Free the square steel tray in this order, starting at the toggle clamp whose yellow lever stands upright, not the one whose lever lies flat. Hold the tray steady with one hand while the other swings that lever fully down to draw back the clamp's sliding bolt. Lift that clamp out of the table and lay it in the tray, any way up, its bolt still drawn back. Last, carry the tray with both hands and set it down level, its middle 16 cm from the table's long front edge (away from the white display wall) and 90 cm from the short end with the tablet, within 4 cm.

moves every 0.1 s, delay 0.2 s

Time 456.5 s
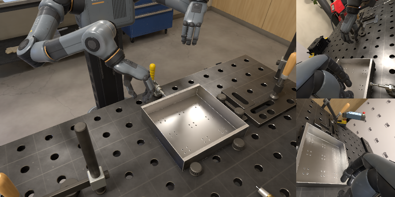C543 R494626385504598480600495495011t518536620i525562623m506565623r485570621e393611432 L537605443495600504530498595002t517464622i524446623m506443624r486442621e564609535

R519520491496482500500 L487508495501515501500t500502500i500498500m500499500
R519520491496482501500m500501500 L487508494500515501500t499506502i500495501m500498501
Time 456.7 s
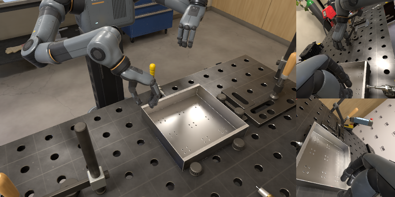C543 R498630383506597477600496509024t517527623i525568625m506568625r485570621e397611432 L534607442495600505542498591000t518460622i524446624m506443624r486442621e563610533

R519520491496482501500 L487508494500515501500
R518521492496482501500 L487508495500515501500
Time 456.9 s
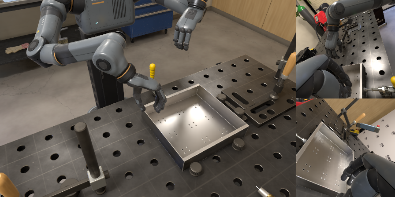C543 R502635380509597476597496522028t516525624i526569625m506569625r485570621e402610432 L531609441495600506552498585000t517459621i524445623m506444623r486442621e562611530

R517524492496484501500 L487508495500515501500
R512532494497489500500 L487508495500516501500
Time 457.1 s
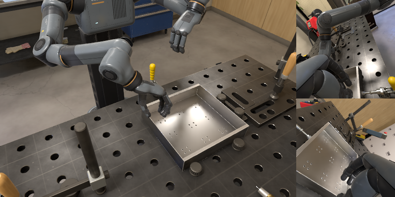C543 R506639378512596475593498536028t516524624i526569625m506569625r485570621e408609431 L528611440495600506562498579005t517464623i524442624m506442625r486442621e561611528

R506541497498494500500 L487508495500516501500
R501542498 L486508495500514501500
